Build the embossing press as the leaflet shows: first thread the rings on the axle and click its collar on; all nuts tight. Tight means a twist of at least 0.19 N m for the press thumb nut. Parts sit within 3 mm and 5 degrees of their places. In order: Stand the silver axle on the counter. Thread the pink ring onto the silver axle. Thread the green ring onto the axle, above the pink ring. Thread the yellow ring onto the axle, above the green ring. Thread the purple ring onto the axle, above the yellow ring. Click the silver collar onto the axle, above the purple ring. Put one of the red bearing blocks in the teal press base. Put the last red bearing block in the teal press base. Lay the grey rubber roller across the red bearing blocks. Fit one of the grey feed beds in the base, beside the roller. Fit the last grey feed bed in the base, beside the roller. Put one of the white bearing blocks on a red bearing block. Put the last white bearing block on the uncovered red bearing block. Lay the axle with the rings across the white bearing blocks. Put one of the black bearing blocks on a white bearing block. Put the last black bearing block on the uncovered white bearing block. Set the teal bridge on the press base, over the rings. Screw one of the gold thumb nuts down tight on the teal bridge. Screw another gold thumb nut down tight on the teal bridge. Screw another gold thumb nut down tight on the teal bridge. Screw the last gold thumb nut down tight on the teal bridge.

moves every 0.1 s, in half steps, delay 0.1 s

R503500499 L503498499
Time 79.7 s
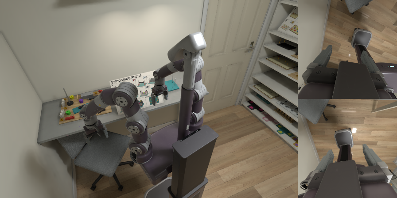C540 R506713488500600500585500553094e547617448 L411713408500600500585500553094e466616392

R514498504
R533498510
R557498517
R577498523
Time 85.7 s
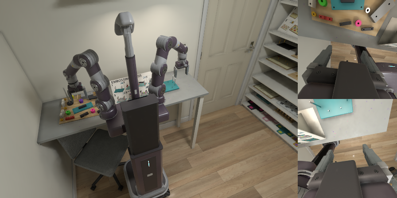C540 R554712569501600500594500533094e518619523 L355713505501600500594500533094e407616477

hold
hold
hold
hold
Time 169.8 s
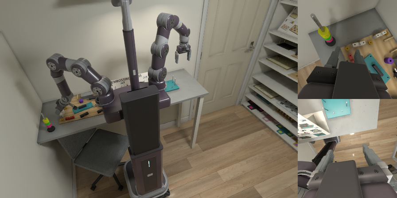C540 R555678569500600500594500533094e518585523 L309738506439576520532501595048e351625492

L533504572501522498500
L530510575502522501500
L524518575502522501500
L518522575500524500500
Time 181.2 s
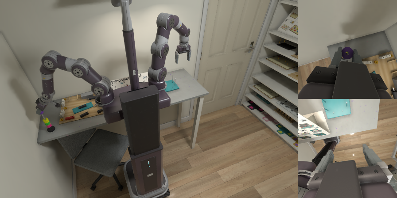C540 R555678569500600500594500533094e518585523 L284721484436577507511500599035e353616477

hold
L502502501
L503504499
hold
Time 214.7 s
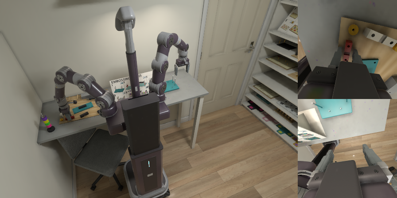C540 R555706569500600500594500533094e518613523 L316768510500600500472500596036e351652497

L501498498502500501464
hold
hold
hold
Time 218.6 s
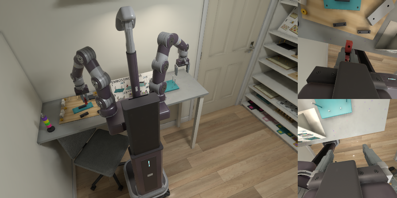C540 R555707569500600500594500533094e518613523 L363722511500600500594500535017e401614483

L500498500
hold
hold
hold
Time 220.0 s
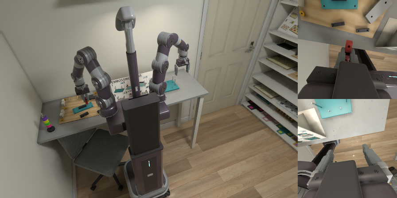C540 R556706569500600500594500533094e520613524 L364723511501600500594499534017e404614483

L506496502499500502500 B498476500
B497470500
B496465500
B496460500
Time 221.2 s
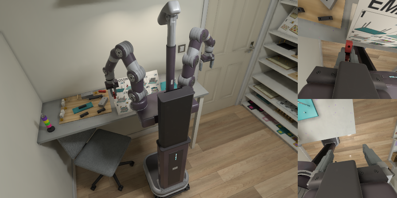C540 R615707583500600500594500533094e582613539 L423722526500600500594500534017e465614499

B494430500
B493429500
B493428500
B493428500
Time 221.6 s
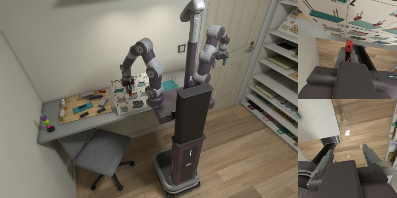C540 R646707591500600500594500533094e612613546 L454722533500600500594500534017e496614506

B493430500
B493431500
B494433500
B494435500
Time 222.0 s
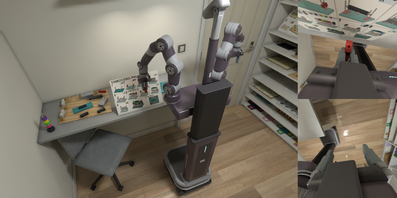C540 R676707598500600500594500533094e642613554 L484722541500600500594500534017e526614514

B494439500
B494441500
B495445500
B496450500
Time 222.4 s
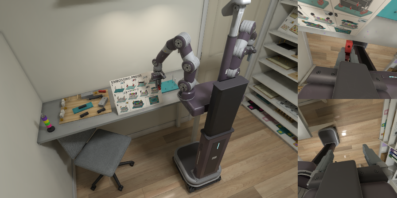C540 R703707605500600500594500533094e667613560 L511722547500600500594500534017e551614520

B496454500
B496459500
B496464500
B497470500
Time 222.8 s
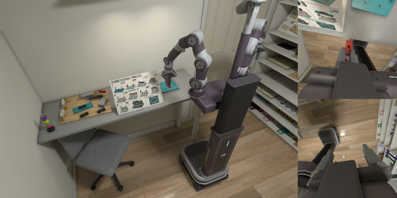C540 R722707610500600500594500533094e685613564 L530722552500600500594500534017e569614525

B498476500
B498482500
B499488500
B500494500
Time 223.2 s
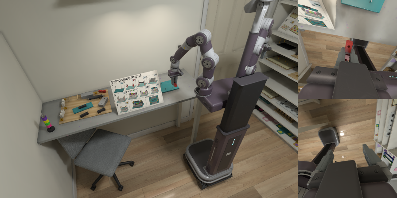C540 R731707612500600500594500533094e694613566 L539722554500600500594500534017e577614527

hold
hold
hold
hold
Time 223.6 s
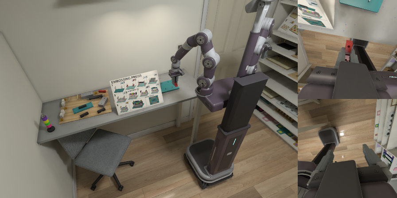C540 R732706612500600500594500533094e694613567 L540722555500600500594500534017e578614527

hold
L503502516
L503506535
L504508552
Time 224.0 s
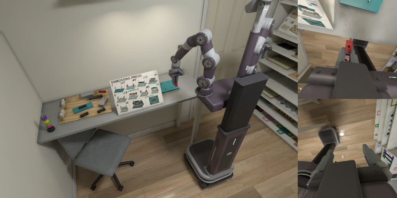C540 R732707612500600500594500533094e694613567 L540723557500600499594500534017e577615529

L504508564
L505510569
L507510570
L507508570
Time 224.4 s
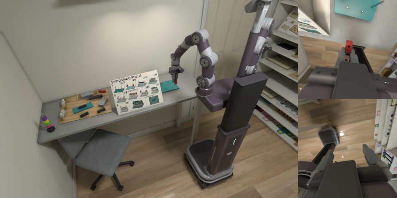C540 R732707612500600500594500533094e694613567 L541725571500600499594500534017e573617538

L506508571
L507510570
L507510570
L507510570
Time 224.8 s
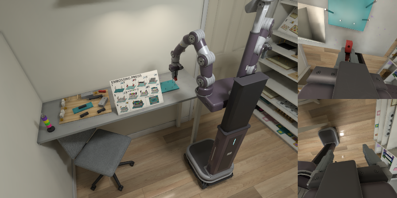C540 R732707612500600500594500533094e694613567 L543727587500600499594500534017e570621548

L508508568
L506508567
L505508569
L507510570
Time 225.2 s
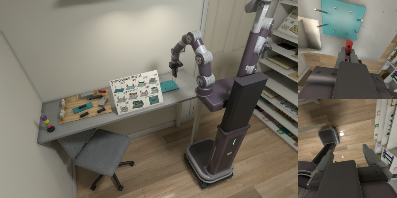C540 R732707613500600500594500533094e694613567 L545729602500600499594500534017e569627558

L506510565
L503508549
L503504530
L502500513
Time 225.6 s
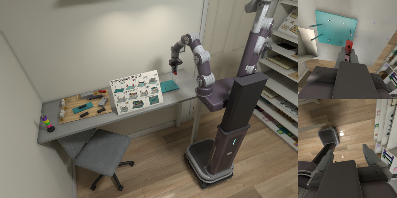C540 R732707613500600500594500533094e694613567 L546732615500600499594500534017e569632566

hold
hold
hold
hold
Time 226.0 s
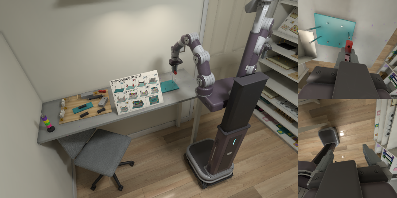C540 R732707612500600500594500533094e694613567 L546732616500600500594500534017e569632566

L498506499
L498514499
L498516499
L500516500502502501500
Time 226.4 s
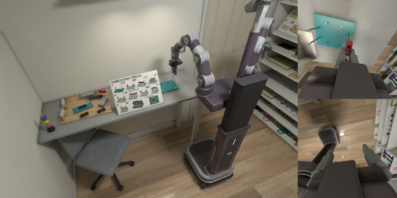C540 R732707613500600500594500533094e694613567 L546734616500600499594500534017e568634567

L500516500
L501516498
L500516500
L500514500
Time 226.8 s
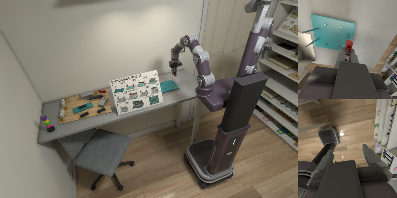C540 R732707612500600500594500533094e694613567 L546738617500600500594500533017e567636569

L498508499
hold
hold
hold
hold
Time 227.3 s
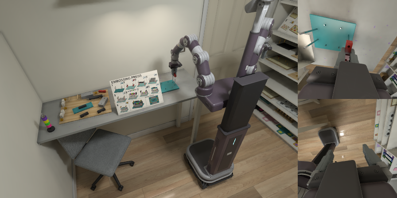C540 R732707613500600500594500533094e694613567 L546740617500600500594500533017e567636569

L501498498
hold
L501502498
L501506498
L501508498
L501506496
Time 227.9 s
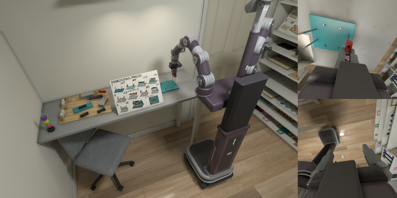C540 R732707613500600500594500533094e694613567 L546741617500600500594500533017e567637570

L499506496
L499506497
L499506497
L501504498
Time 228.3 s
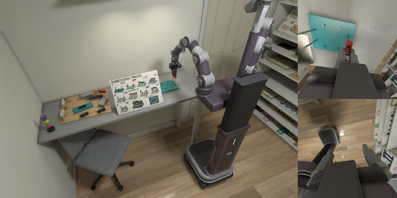C540 R732707613500600500594500533094e694613567 L546743617500600500594500533017e567638570

L501504498
hold
L499502496
L499504496
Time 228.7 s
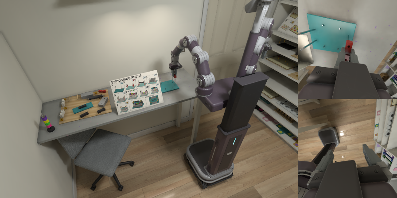C540 R732707613500600500594500533094e694613567 L546744617500600500594500533017e567638571

L499504497
L501502498
L501502498
L499504497
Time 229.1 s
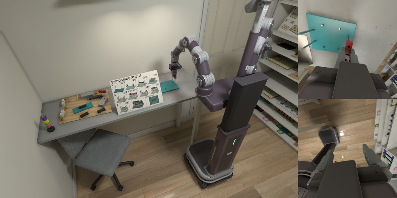C540 R732707613500600500594500533094e694613567 L546745617500600500594500533017e566639571

L499506497
L499506497
L501508498
L501508498
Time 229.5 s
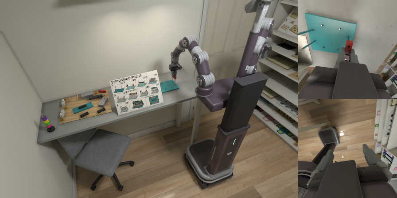C540 R732707613500600500594500533094e694613567 L546747617500600500594500533017e566640572

L499508497
L499510497
L501510498
L501510498
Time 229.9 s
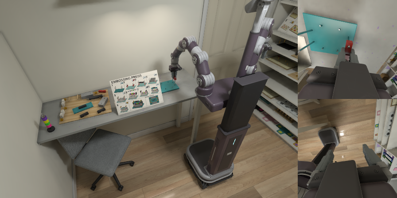C540 R732707613500600500594500533094e694613567 L546749617500600500594500533017e566642573

L499508497
L499508497
L501510498
L501510498
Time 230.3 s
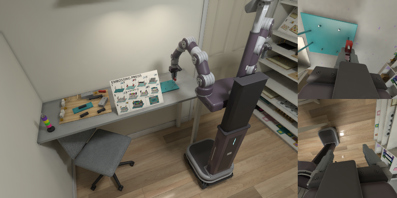C540 R732707613500600500594500533094e694613567 L546751617500600500594500533017e565643574

L499510497
L499510497
L501508498
L501508498
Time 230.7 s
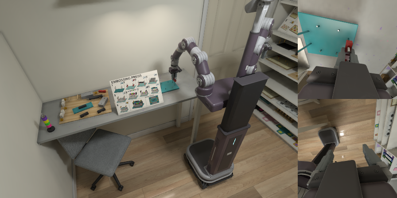C540 R732707613500600500594500533094e694613567 L546754617500600500594500533017e565645575

L499508497
L499508497
L501508496
L501510496
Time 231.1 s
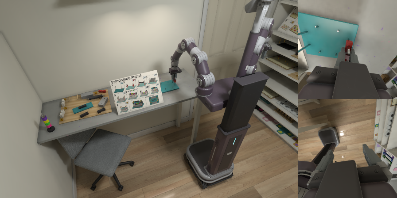C540 R732707613500600500594500533094e694613567 L546756617500600500594500533017e564646576

L501510498
L501508498
L501508498
L501510498
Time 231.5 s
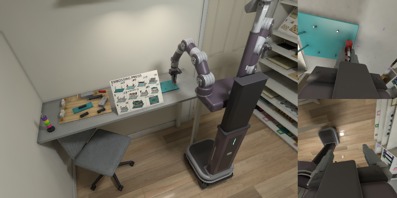C540 R732707613500600500594500533094e694613567 L546759617500600500594500533017e564647576

L501510498
L501508498
L501508498
L501510498
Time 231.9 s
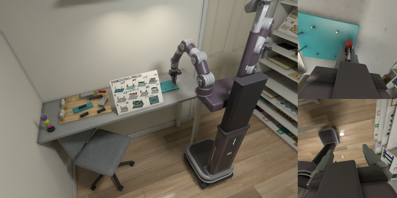C540 R732707613500600500594500533094e694613567 L546761617500600500594500533017e564649577

L501510498
L499508497
L501508498
L501510498
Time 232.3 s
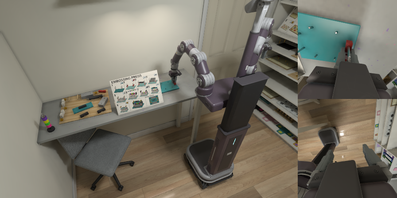C540 R732707613500600500594500533094e694613567 L546763617500600500594500533017e563651578

L501510498
L501508498
L501504498
L501502498
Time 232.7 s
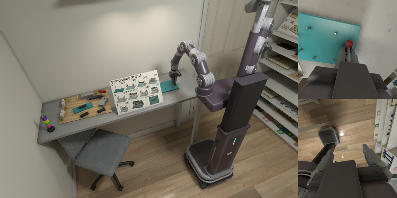C540 R732707612500600500594500533094e694613567 L546765617500600500594500533017e563652579

L501498498
hold
hold
hold
hold
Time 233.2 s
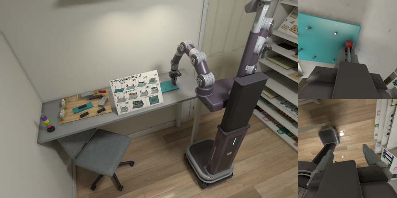C540 R732707613500600500594500533094e694613567 L546765617500600500594500533017e563652579

hold
L501498498500500500515
hold
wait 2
L499496497
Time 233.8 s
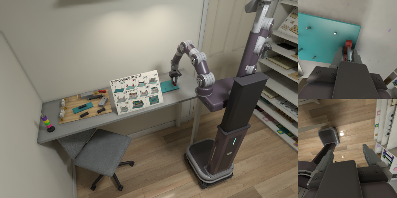C540 R732707613500600500594500533094e694613567 L546765617500600500594500533032e563652579

L499494497
L499488497
L499480497
L499472497
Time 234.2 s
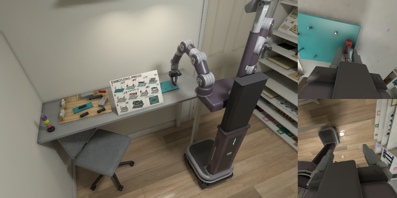C540 R732707613500600500594500533094e694613567 L546763617500600500594500533032e564650578

L501466498
L501460498
L501458496
L499456497
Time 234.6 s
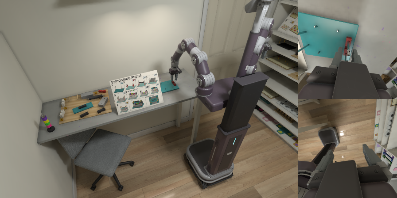C540 R732707613500600500594500533094e694613567 L546754617500600500594500533032e565645575

L499458497
L501458498
L501458498
L499458497
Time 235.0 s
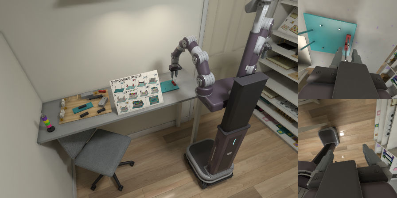C540 R732707613500600500594500533094e694613567 L546745617500600500594500533032e567639571

L499458497
L499468497
hold
hold
